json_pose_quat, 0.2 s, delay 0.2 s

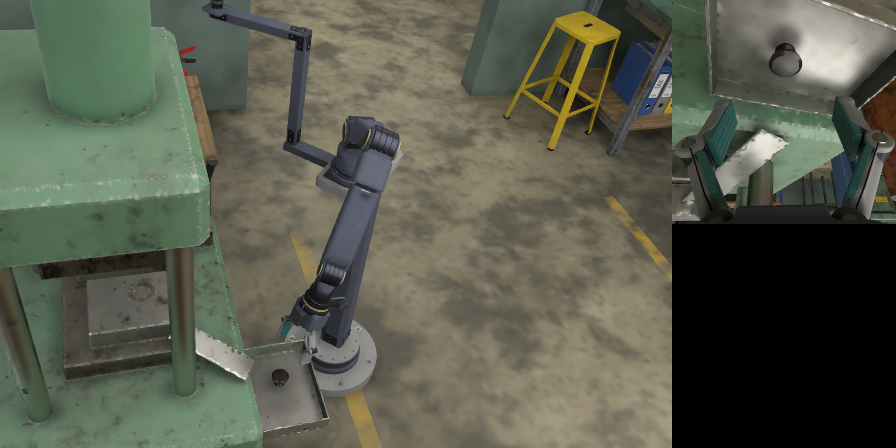R 618 128 863, 31 -14 -94, 42 91 0, 80. Camera 1484 528 2154, -68 -27 -68, -48 87 13
{"arm": {"position": [0.618, 0.128, 0.863], "rotation": [0.171, 0.213, 0.961, -0.037], "gripper": 0.080}}

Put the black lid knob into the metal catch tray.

{"arm": {"position": [0.617, 0.128, 0.866], "rotation": [0.170, 0.213, 0.961, -0.039]}}
